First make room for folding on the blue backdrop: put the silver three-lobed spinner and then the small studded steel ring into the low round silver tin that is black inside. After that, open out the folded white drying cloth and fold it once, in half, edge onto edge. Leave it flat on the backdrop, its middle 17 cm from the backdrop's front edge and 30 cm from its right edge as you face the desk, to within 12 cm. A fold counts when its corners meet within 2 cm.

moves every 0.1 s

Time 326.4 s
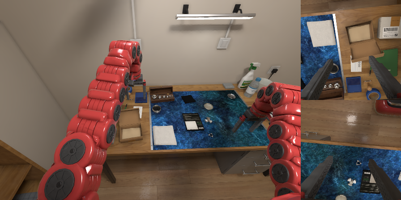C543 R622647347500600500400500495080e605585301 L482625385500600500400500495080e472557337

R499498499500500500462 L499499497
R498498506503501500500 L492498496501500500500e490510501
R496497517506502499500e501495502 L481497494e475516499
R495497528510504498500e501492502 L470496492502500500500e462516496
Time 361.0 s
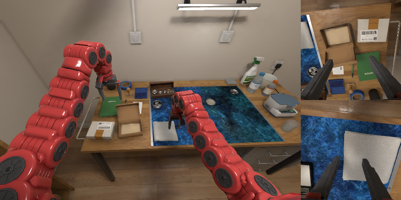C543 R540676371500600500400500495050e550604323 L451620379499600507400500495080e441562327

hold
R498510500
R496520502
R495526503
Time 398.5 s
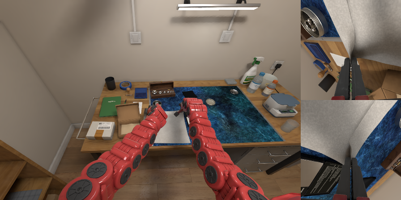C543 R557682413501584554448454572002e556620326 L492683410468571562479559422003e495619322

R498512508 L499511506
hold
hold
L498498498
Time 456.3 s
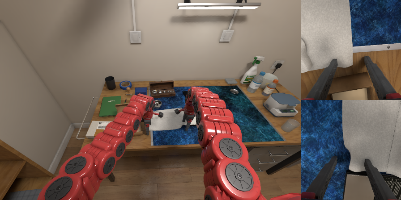C543 R561687384500600501492499600061e556589343 L497687375500600500506500400060e479606330

R499500498e491511498
Re491513498
Re490515497
Re491517496
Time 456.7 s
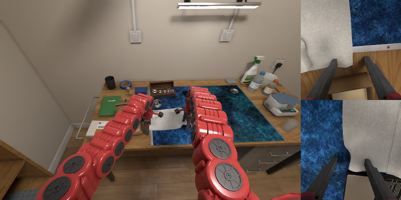C543 R561687384499600500492499600061e554590342 L497687375500600500506500400060e478606330

Re491519495
Re491522494
R500500499500500499500e490524493
R500500499e492525492
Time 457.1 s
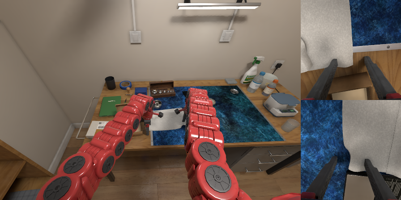C543 R561687384499600500492500600061e551595341 L497688375500600500506500400060e478606330

Re494528492
Re498529492
Re501528492
Re504525493
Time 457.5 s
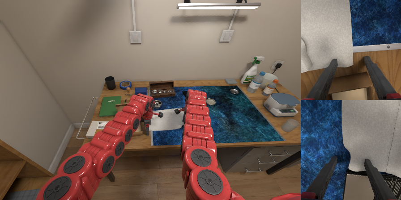C543 R561687384500600500492500600061e550603338 L497688375500600500506500400060e478606330

R499500497500500500519e506524494 L500500497500500500520
R499500493e506523491 L500500493
R500500487e507524486 L500500487
R500500478 L499501478
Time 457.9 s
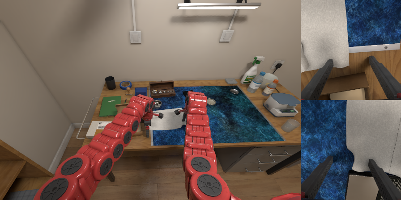C543 R561688382500600501492499600080e551612334 L497688373500600501506501400080e478607328

R501500470 L500501472
R502501463 L501500467
R502500462 L501500467
R502500469 L500500472
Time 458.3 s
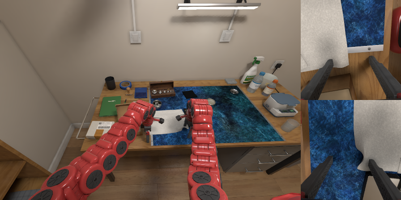C543 R562688372501600502492498600080e558623323 L497688364500600501506501400080e476610320

R500500476 L500500478
R500501482 L505496490500502499500e506506489
R500500484 L508493496501502499500e524518484
R500500484 L503497490500501500500e539530475
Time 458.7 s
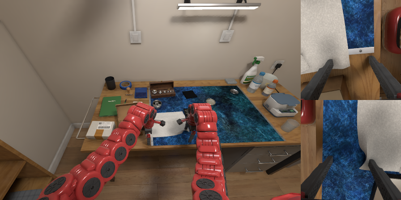C543 R562688366501600502491499600080e563627317 L499687360501600502504502400080e477611315

R501500478 L497502477499499501500e545532465
R501500471 L493506466e544527460
R502501465501501500500e528497467 L496505464503498501500e546519452
R502502462504500500500e532500459 L499504464507499501500e548516446
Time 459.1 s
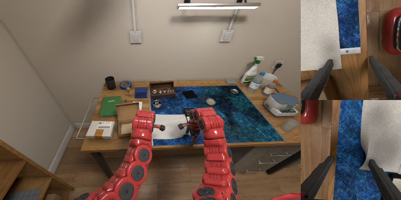C543 R563688357501600503492497600080e569627309 L499688352502600503505503400080e491620302

R502503461508500501500e537506451 L499505464511499502500e548516439
R502505459512500501500e537511443 L498505464513499503500e541516437
R501506460514500502500 L498506464514499503500e533517438
R500507461515500502500 L498506466513500503500e524519439
